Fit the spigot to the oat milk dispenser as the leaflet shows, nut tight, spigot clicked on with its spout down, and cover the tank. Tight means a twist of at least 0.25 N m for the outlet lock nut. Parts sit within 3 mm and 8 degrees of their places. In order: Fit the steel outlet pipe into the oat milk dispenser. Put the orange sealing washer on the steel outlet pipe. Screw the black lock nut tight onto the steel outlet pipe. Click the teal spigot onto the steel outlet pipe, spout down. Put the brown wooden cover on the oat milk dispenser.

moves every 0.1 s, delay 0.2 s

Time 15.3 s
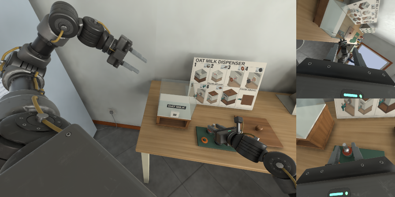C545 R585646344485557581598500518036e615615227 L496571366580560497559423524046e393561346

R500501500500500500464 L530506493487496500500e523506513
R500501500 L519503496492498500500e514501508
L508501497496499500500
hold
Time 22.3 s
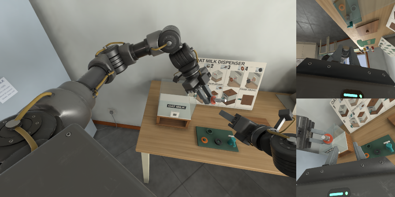C545 R575599325490551586588545483046e631588234 L563595341557572461572478566021e464560366

R499533504478498497500e494459527 L482505521511515508500e509457495
R499533504479498497500e490462528 L483505521512516508500e514457493
R500532503479498497500e485465529 L483505521512516508500e516460491
R500532503479498496500e481468530 L483505521512515508500e516466490
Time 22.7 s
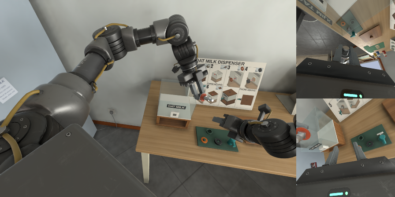C545 R575615327492576564590533473046e629568248 L555598351538585464588478542021e468538364

R500531503479498497500e476474531 L483505521511515508500e517469489
R499531503479498497500e471481532 L483504522512515508500
R499531503480498496500e467485532 L483504522512515508500e518475488
R499531503480498496500e462491533 L483505522512515508500e518476487
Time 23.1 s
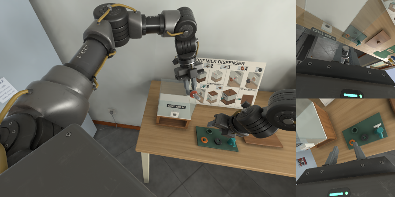C545 R575627328494590543592522468046e623559257 L549599358523593470596483521021e473528362

R500530502480498496500e457494533 L483504522512516508500e517481488
R500527502481499497500e455496530 L485503521511514508500
R500522502485499497500e458495526 L486503519510513507500
R500514502490499498500e468496518 L490502514507509505500
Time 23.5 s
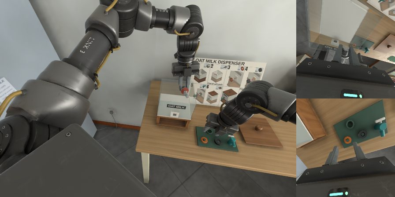C545 R575639329497599516594508466046e608555270 L542601367508598483600492498021e479519357

R500506500 L494501507504505503500
R500501499498500499500 L498500502502502501500
R500500499
R500500500500500500500
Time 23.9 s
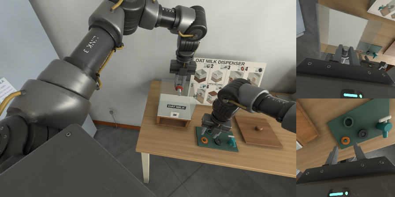C545 R575646330500600500594500467046e596554277 L538602373499600492599500484021e483517354

hold
hold
R500506500 L500505499
R500514500 L500512498
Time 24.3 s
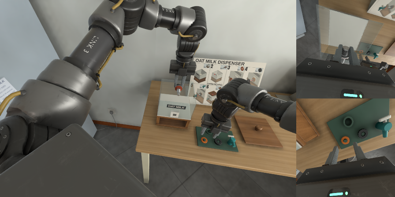C545 R575646330500600500594500467046e595554278 L538603374499600493599500483021e483517354

R499524500 L499523498
R499529500 L499530499
R499528500 L499536498
R500520500501500500500 L499537498
